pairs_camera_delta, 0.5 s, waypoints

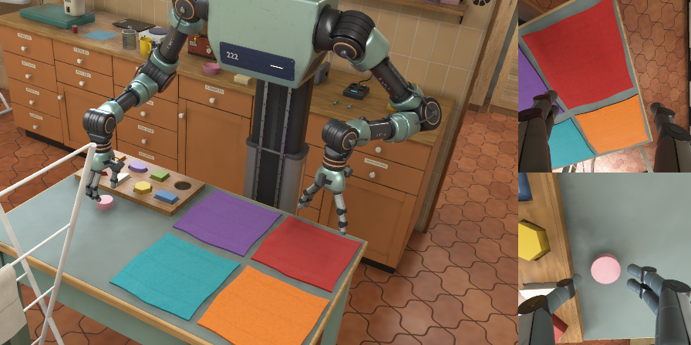R -481 55 1626, -9 85 52, -45 43 -78, 64, tips 0 -41 146, 12 40 147, -12 40 147. L 171 117 1409, -13 89 43, 63 41 -66, 126, tips 0 75 145, 12 -74 147, -12 -74 147. Base. Camera 1811, 9 -85 -52

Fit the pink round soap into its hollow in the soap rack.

R: position x=-3 y=+3 z=+0 rotation rx=-0.2 ry=-0.2 rz=+0.3 grip=+1 thumb thumb_x=+0 thumb_y=+0 thumb_z=+0 index index_x=+0 index_y=+0 index_z=+0 middle middle_x=+0 middle_y=+0 middle_z=+0 | L: position x=+0 y=+0 z=+0 rotation rx=+0.1 ry=+0.0 rz=+0.0 | base forward=+0 left=+0 turn_left=+0.0
